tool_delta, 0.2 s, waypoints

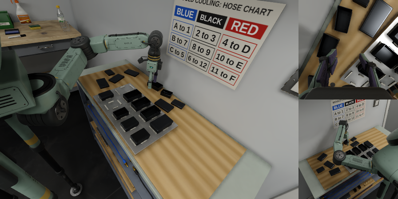R 47 454 680, 0 100 0, -26 0 -96, 64. Base. Camera 1392, 5 65 76, 100 -7 0

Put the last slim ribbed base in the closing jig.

R505456503501500532500 B500500500
